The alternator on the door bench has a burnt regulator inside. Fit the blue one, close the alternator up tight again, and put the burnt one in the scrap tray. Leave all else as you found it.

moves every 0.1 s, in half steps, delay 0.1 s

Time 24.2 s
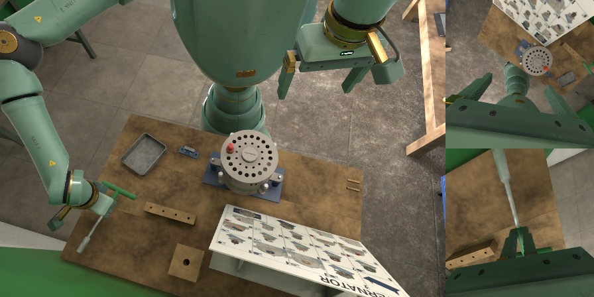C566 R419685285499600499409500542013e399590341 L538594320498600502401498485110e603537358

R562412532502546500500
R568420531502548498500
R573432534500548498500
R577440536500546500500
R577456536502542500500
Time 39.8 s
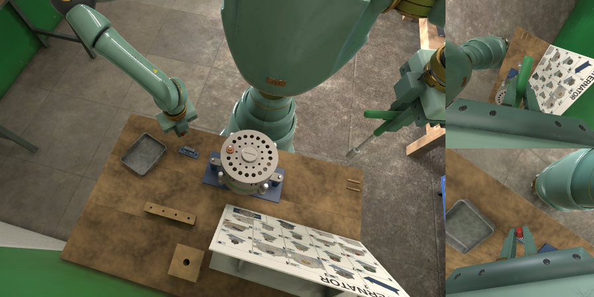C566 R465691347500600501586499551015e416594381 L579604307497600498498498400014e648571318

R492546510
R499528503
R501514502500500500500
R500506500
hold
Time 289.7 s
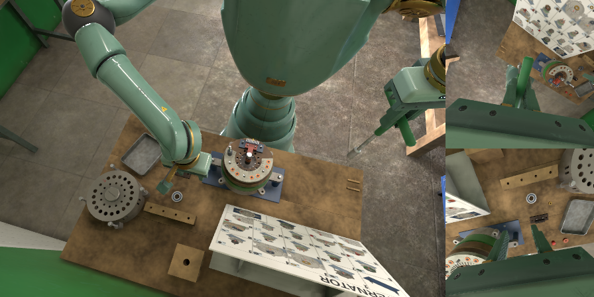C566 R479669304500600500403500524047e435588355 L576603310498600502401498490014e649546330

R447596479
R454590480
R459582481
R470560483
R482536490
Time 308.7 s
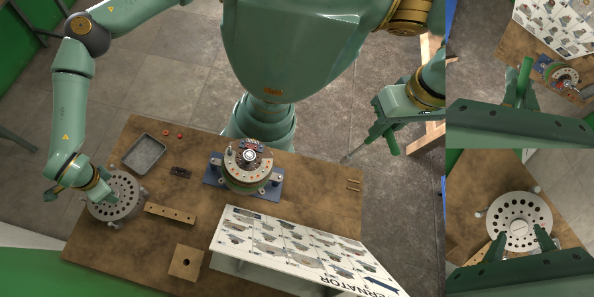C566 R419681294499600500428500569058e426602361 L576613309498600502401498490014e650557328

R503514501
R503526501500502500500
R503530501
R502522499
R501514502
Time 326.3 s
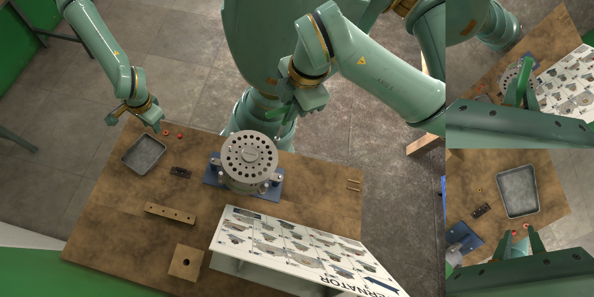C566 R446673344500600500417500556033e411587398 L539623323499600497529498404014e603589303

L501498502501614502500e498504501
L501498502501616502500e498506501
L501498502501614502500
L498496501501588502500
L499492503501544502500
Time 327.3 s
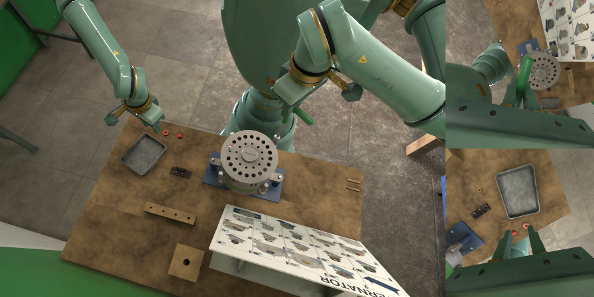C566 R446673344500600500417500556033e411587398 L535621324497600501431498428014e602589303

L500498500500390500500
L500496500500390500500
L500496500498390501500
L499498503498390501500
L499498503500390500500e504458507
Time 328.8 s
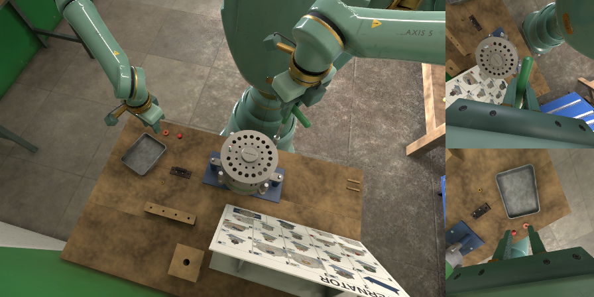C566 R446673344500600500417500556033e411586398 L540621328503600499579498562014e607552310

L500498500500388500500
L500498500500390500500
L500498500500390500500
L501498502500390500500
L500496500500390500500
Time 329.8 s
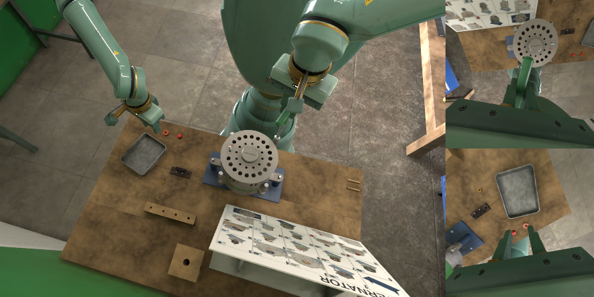C566 R446673344500600500417500556033e411587398 L534621328500600503411498546014e600531325

L501498502500392500500e503506493
L501498502500396500500e498496504
L501496502498408501500
L501498502498426501500
L501498502500444500500
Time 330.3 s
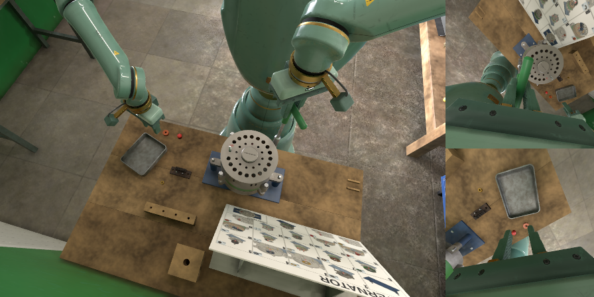C566 R446673344500600500417500556033e411587398 L535621325497600502410498456014e599530326

L501498502500464500500
L500498500500482500500
hold
hold
L501498502
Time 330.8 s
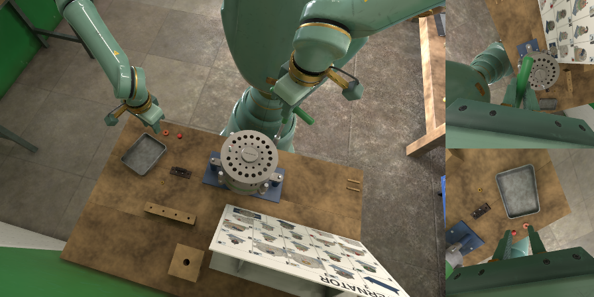C566 R446673344500600500417500556033e411587398 L535621324497600501427498431014e597526330

L501500502
L503504501
L503508501
L503508501500502500500
L500506500500536500500
L500502500500578500500
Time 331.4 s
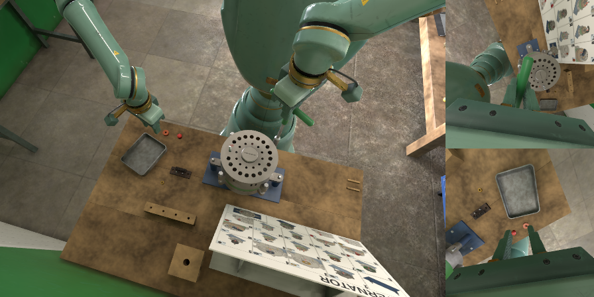C566 R446673344500600500417500556033e411587398 L535623324497600500427498432014e597527329

L500500500502604499500
L500500500502610499500
L500500500502610499500
L501500502500610500500
L501500502500610500500
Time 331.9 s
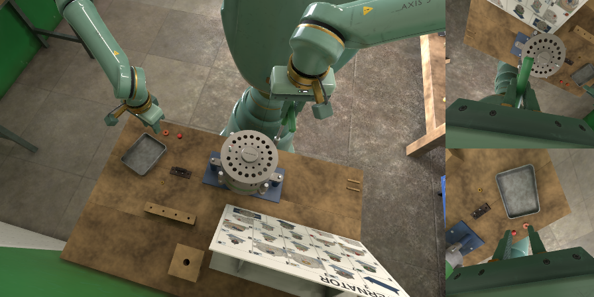C566 R446673344500600500417500556033e411587398 L534623327499600502401499511014e602537319

L501500502500610500500
L500500500502610499500
L500500500502610499500
L501500502500610500500
L501500502500610500500
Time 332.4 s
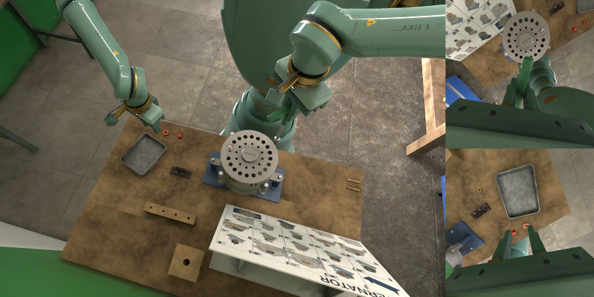C566 R446673344500600500417500556033e411587398 L536623329502600503456499590014e605550311

L501500502500610500500
L500500500500610500500
L500500500500610500500
L500500500500610500500
L501500502500610500500e499554487
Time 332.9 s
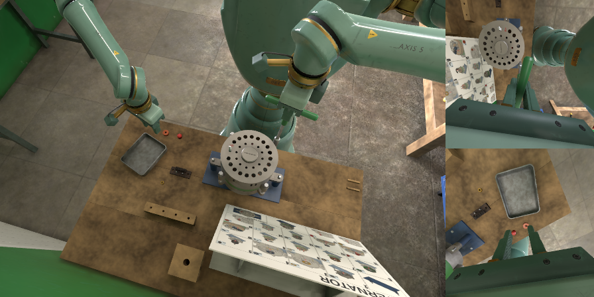C566 R446673344500600500417500556033e411587398 L539623329503600500551498586014e607563306

L501500502500612500500
L501500502500610500500
L501500502501610502500
L501500502501610502500
L501500502501610502500e495552496
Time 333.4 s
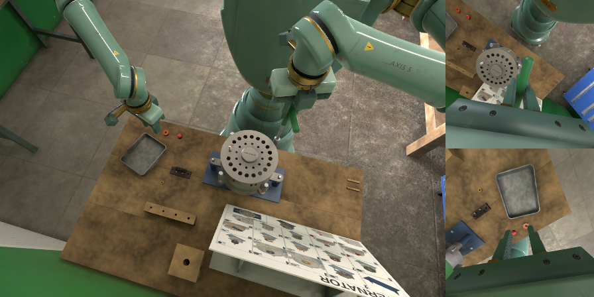C566 R446673344500600500417500556033e411587398 L541623326503600498600497503014e606575304

L501500502501610502500
L501500502501610502500
L501500502501610502500
L501500502500610500500
L501500502500610500500e496518500
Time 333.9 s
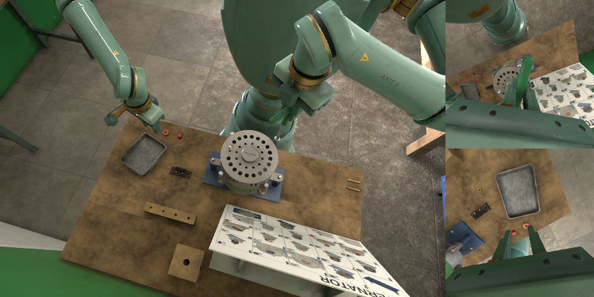C566 R446673344500600500417500556033e411587398 L540623323499600497556498417014e604587303

L501500502502610499500e500504500
L501500502502608499500e500500500
L501500502502610499500e500500500
L501500502502612499500
L501500502502608499500
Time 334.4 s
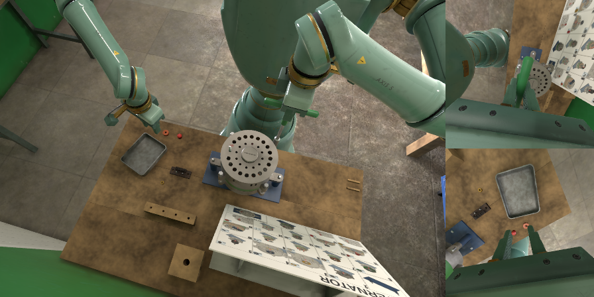C566 R446673344500600500417500556033e411586398 L536623323497600499461498408014e603590303

L500496500502574499500
L500492500502532499500
L501488502
L501488502500472500500
L501492502500428500500
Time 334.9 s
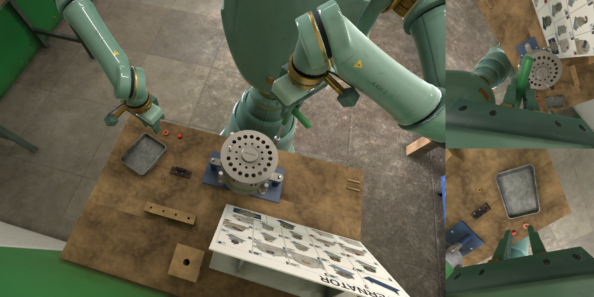C566 R446673344500600500417500556033e411586398 L535622324498600501419499441014e601593304

L500496500498398501500
L500498500498390501500
L501498502498392501500
L501498502500390500500
L499498503500390500500
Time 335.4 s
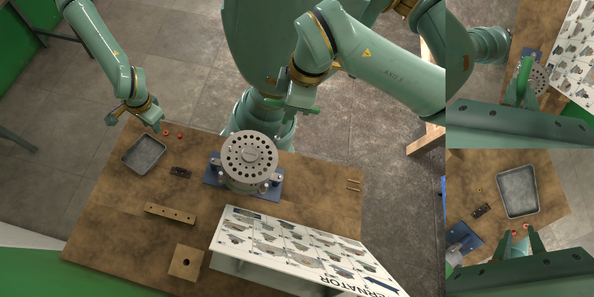C566 R446673344500600500417500556033e411586398 L537622323498600498489498401014e605582303

L499496503500390500500e509458504
L501496502498392501500
L501496502498392501500
L500496500500390500500
L500498500500390500500
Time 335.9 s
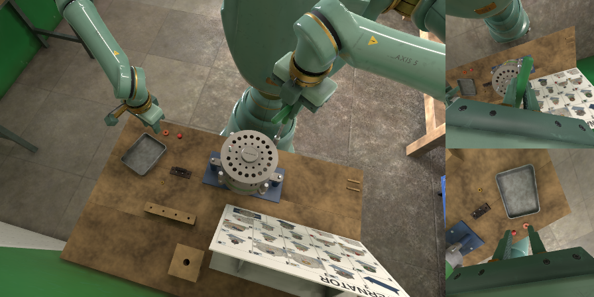C566 R446673344500600500417500556033e411587398 L540621324500600497578498437014e607569305

L500498500500390500500e502462511
L501496502500390500500
L501496502500390500500
L498496501500390500500
L498498501500390500500
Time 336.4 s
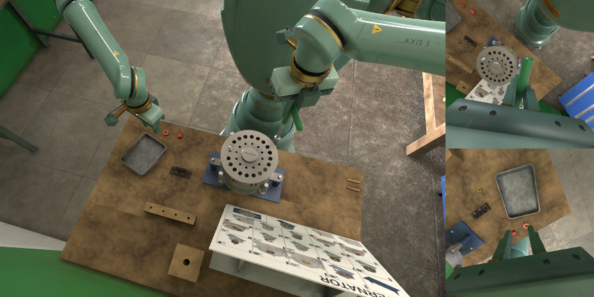C566 R446673344500600500417500556033e411587398 L541621327503600498595498532014e607558308

L500498500500390500500
L502498499499390498500
L501498502500390500500
L500498500500390500500
L500498500500390500500
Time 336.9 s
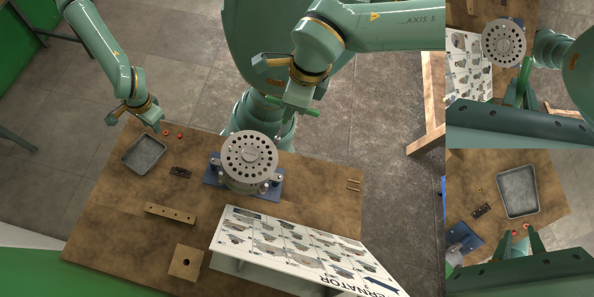C566 R446673344500600500417500556033e411587398 L538621330503600501524498597014e605545314

L502498499500390500500
L503498501500390500500
L503498501499388498500
L500496500499390498500e484470524
L500496500498390501500e495490508
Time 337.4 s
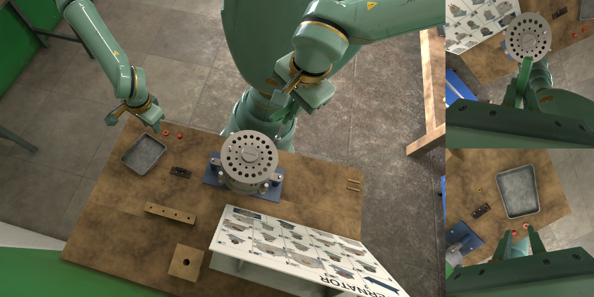C566 R446673344500600500417500556033e411587398 L535622329501600503431498573014e601533323

L502498499498392501500e503498501
L503498501500392500500e501500502
L501498502500392500500e499498503
L501498502498398501500e497492507
L501498502498410501500
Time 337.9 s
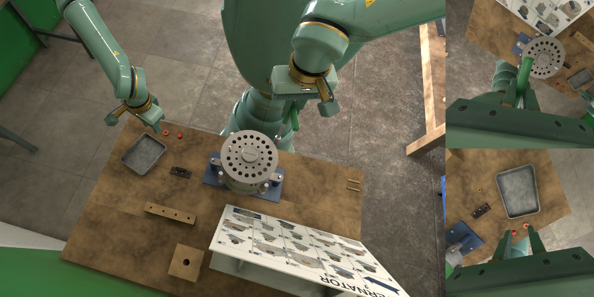C566 R446673344500600500417500556033e411587398 L534621325499600502401499483014e600531324

L501498502500432500500
L499498503500450500500
L500498500500470500500
hold
hold
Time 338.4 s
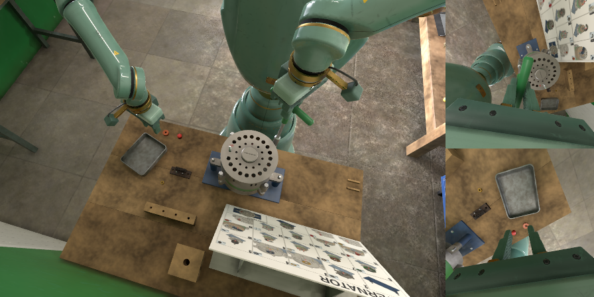C566 R446673344500600500417500556033e411586398 L535621324498600501426499432014e597527329

L501498502
hold
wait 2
L501500502
L499504503500498500500
L499508503
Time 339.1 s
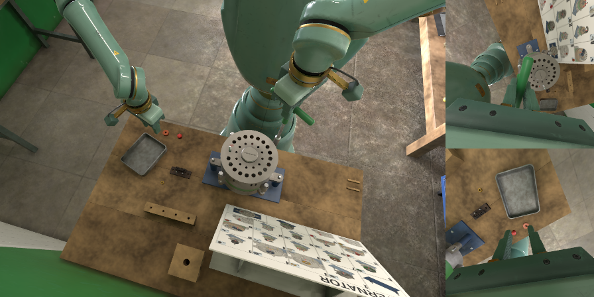C566 R446673344500600500417500556033e411586398 L535621324498600501427499432014e597527329

L501508502
L503506501500528500500
L501502502501572502500
L500500500503600501500
L498500501502610499500
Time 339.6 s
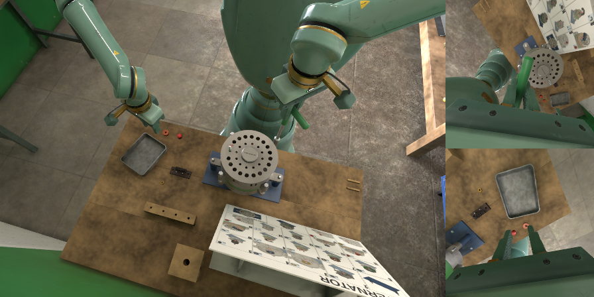C566 R446673344500600500417500556033e411586398 L535623325498600501409498458014e598530326

L498502501502610499500
L501502502501610502500
L500500500503610501500
L500500500503610501500
L498500501502610499500
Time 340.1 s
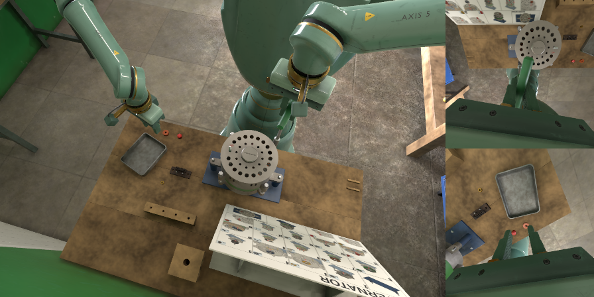C566 R446673344500600500417500556033e411586398 L535623328500600503416499554014e603543315

L501500502500610500500
L501500502500610500500
L501500502501610502500
L500500500500608500500
L500500500500610500500
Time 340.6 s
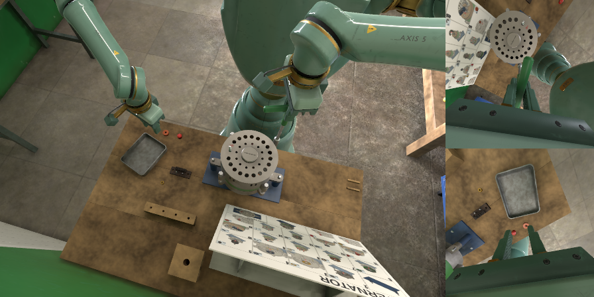C566 R446673344500600500417500556033e411586398 L538623330503600502500498600014e606555309

L501500502500610500500
L501500502500610500500
L501500502500610500500
L501500502500612500500
L501500502501612502500e496558490
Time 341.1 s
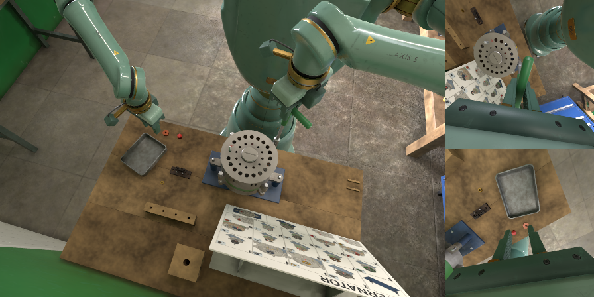C566 R446673344500600500417500556033e411586398 L540623328503600499584498554014e606567305

L501500502501610502500
L501500502501610502500
L499500503501610502500
L499500503501608502500
L498498501501610502500e490552499
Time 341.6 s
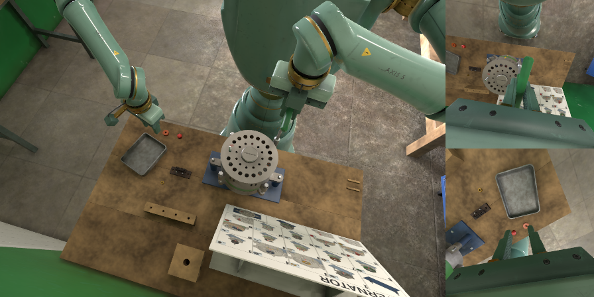C566 R446673344500600500417500556033e411586398 L541623325501600497591497458014e605580303

L500498500501610502500
L500500500501610502500
L500500500501610502500e498524501
L500502500501612502500e500508500
L500500500501612502500e504500500
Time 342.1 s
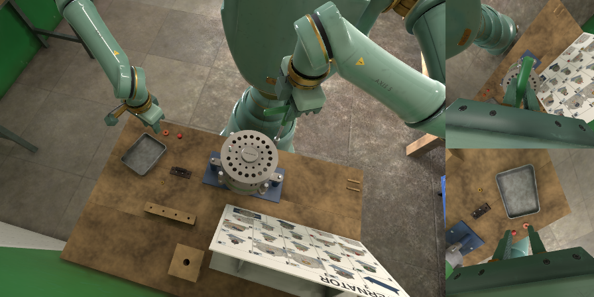C566 R446673344500600500417500556033e411586398 L538623323498600498514498401014e603590303

L501500502501610502500e504498500
L501498502500610500500
L501498502500610500500
L500494500500582500500
L500490500500540500500
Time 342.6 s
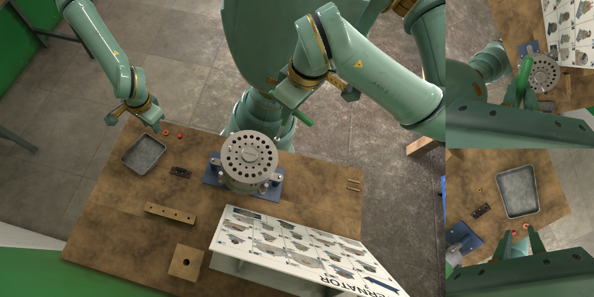C566 R446673344500600500417500556033e411587398 L535624324497600500425498434014e602593303

L500486500
L501488502500480500500
L501494502500438500500
L501498502500404500500
L498498501501392502500
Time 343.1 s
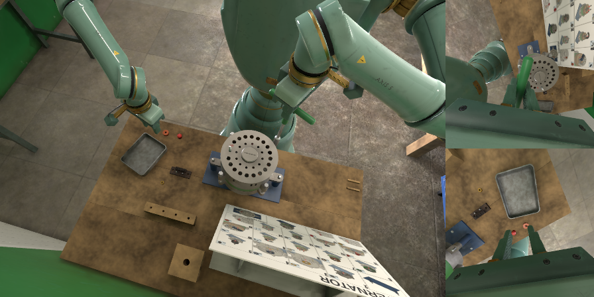C566 R446673344500600500417500556033e411587398 L536622323498600500439498420014e602590303

L498498501499390503500
L501498502498390501500
L502496503500390500500
L501496502500388500500
L501498502500388500500e504456507
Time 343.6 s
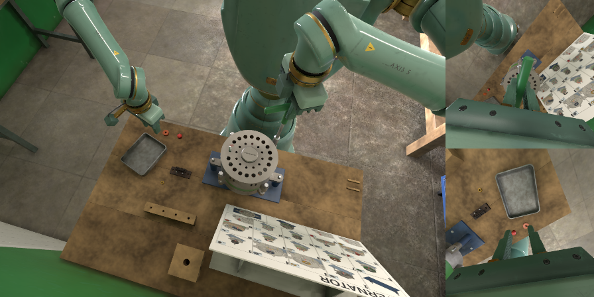C566 R446673344500600500417500556033e411587398 L539622323498600498534498406014e606577303

L501498502500390500500
L501496502500392500500
L500496500500390500500
L499498503500390500500e504460510
L499498503500390500500
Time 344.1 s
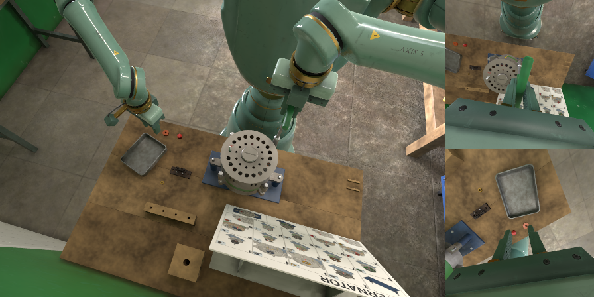C566 R446673344500600500417500556033e411586398 L541622326501600497598498479014e607565306

L500498500500390500500
L500498500500390500500
L500498500500390500500
L500496500500392500500
L500496500500390500500
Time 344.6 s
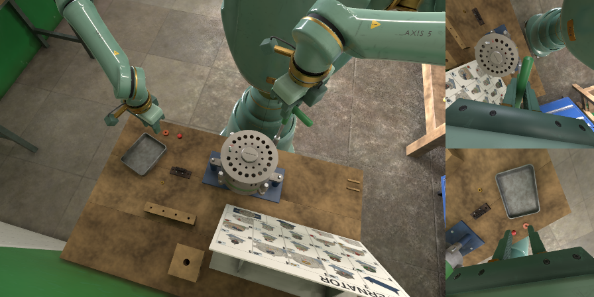C566 R446673344500600500417500556033e411586397 L540622329503600500571498570014e607553309

L500496500500388500500
L500498500500390500500
L500498500500390500500
L502498499500390500500
L503496501500390500500
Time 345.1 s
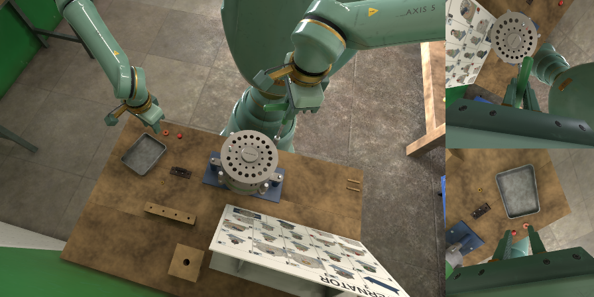C566 R446673344500600500417500556033e411586397 L537622330502600502479498598014e604541316

L501496502500390500500
L501498502500390500500e483470530
L500498500500390500500e492486514
L500498500500392500500e498496504
L501498502500390500500e498498501
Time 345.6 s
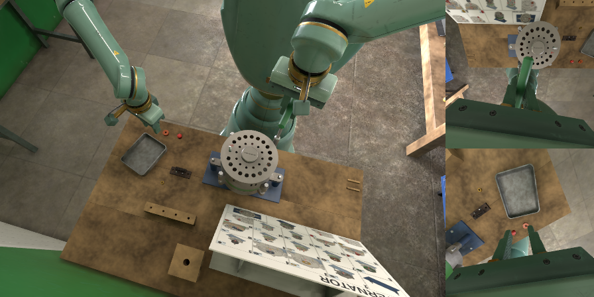C566 R446673344500600500417500556033e411587398 L534622327499600503406498535014e600532324

L502498503500390500500e499498503
L501498502500396500500e499496506
L502498499500410500500
L503500501500428500500
L501498502498448501500
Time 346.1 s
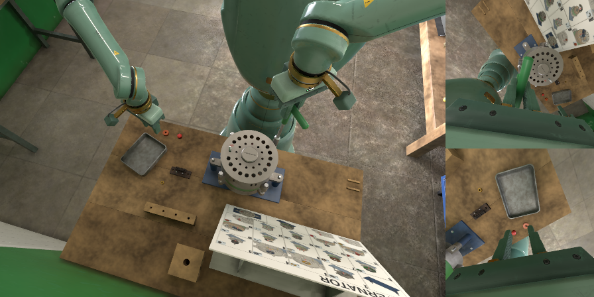C566 R446673344500600500417500556033e411587398 L535622324497600502414499448014e599530325

L501498502498466501500
L501498502500484500500
hold
L500498500
hold
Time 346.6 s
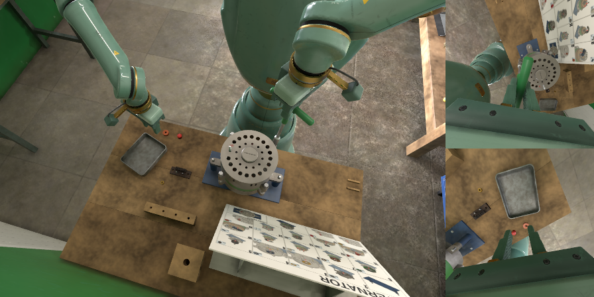C566 R446673344500600500417500556033e411587398 L535622324497600501427498431014e597527329

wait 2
L502500499
L502504499
L502508499
L501508502500504500500
L501504502500540500500
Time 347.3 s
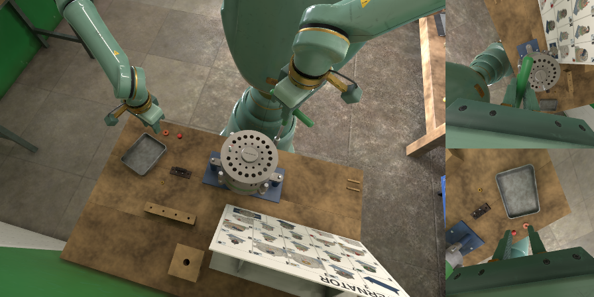C566 R446673344500600500417500556033e411587398 L535623324497600501427498432014e597527329

L500500500500584500500
L500500500500610500500
L502500499500614500500
L500500500500614500500
L500500500502614499500
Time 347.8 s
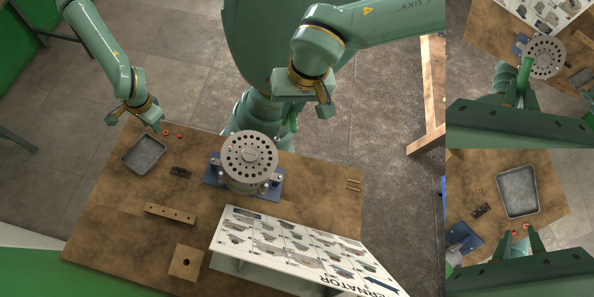C566 R446673344500600500417500556033e411587398 L534623326498600502400498506014e601536320

L500500500502614499500
L501500502500614500500
L501500502500614500500
L501500502500614500500
L500500500500614500500
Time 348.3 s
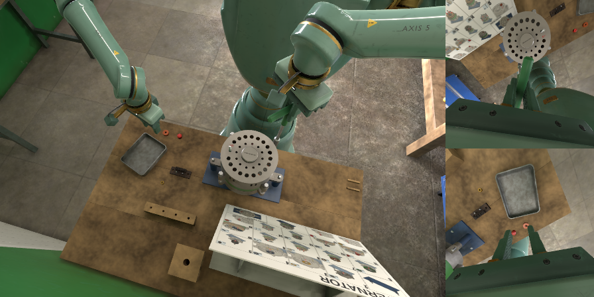C566 R446673344500600500417500556033e411587398 L536623329501600502454498589014e605549311

L498500501500614500500
L501500502499614498500
L501500502500614500500
L501500502500614500500
L501500502500614500500
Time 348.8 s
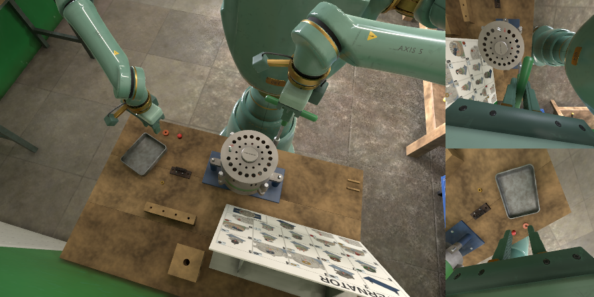C566 R446673344500600500417500556033e411587398 L539623329503600501553498585014e607562306

L501500502498616501500e495556489
L501500502498614501500
L500500500500616500500
L500500500500614500500
L500500500501614502500
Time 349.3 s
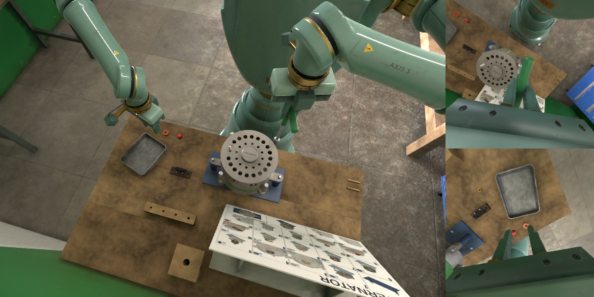C566 R446673344500600500417500556033e411586398 L541623326503600498600497497014e606575304

L501500502499614503500e493558497
L501500502499614503500
L500500500501614502500
L500500500501614502500
L500502500501614502500e498520501
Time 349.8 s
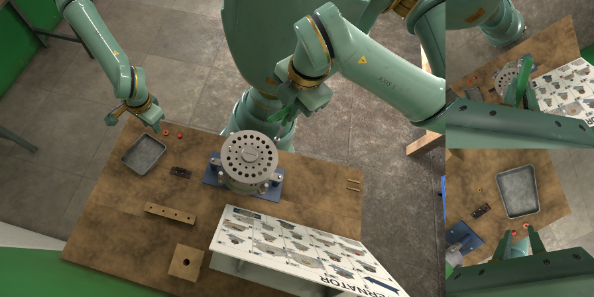C566 R446673344500600500417500556033e411587398 L539623323499600497548498412014e604588303

L501502502501614502500e503504501
L500500500501610502500e503496501
L501498502500574500500
L500498500500530500500
hold
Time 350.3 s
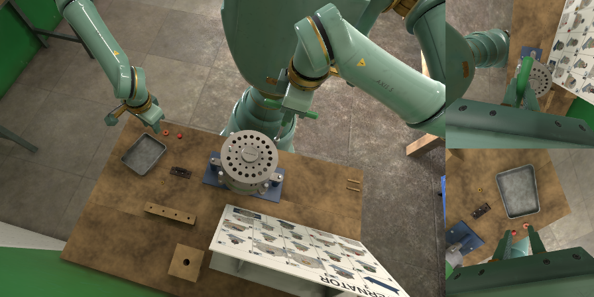C566 R446673344500600500417500556033e411586398 L537624323497600499467498406014e603590303

hold
L501488502
L501476502500490500500
L500462500500452500500
L500456500500414500500
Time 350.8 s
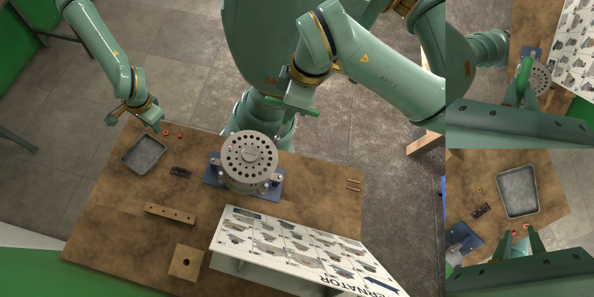C566 R446673344500600500417500556033e411586398 L537621323497600499472498404014e603588303

L500454500500392500500
L496460498500388500500
L486472492500388500500
L477486486500386500500
L472494482498388501500
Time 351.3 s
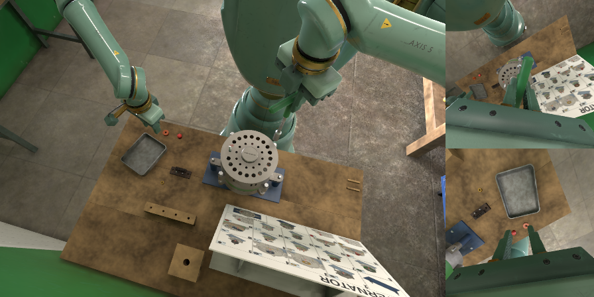C566 R446673344500600500417500556033e411586398 L538612322499600498564498423014e605567305

L468496480498388501500
L467496481498386501500
L467496481500386500500
L468496480500388500500
L469496482500388500500
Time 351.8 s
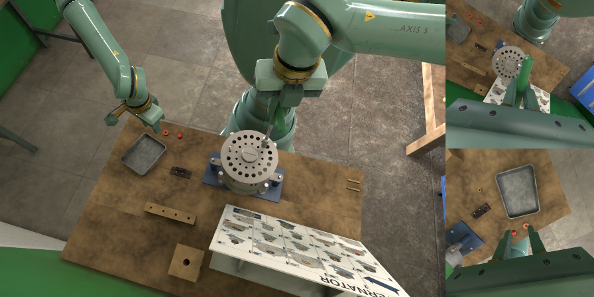C566 R446673344500600500417500556033e411586398 L531611320502600498599498515014e600554309

L469498482498388501500
L468498483498388501500
L468498483498388501500
L467498481500386500500
L468498480500386500500
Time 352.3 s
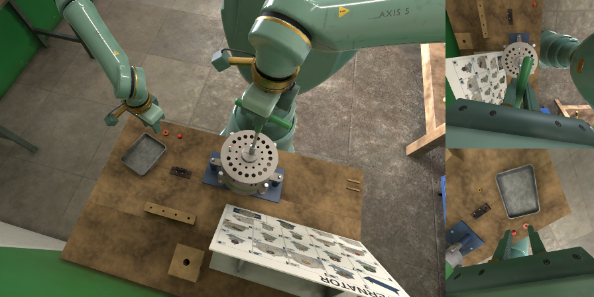C566 R446673344500600500417500556033e411586398 L520612318503600500538498592014e591544316

L469498482498388501500e465494515
L469498482498386501500e471516499
L471498480500388500500e471526492
L469498482500386500500e471524495
L469498482498386501500e474528493
